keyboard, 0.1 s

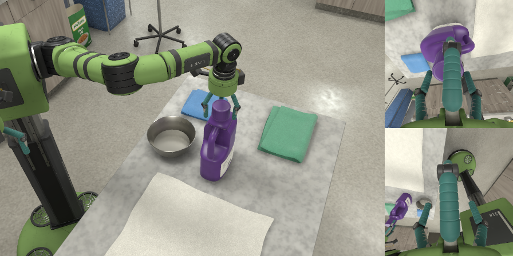R -425 657 517, 0 100 0, -94 0 -34, 102. L 90 797 820, -1 100 0, -11 0 -99, 85. Camera 1965, 0 73 68, 100 -1 0

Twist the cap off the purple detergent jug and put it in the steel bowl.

-
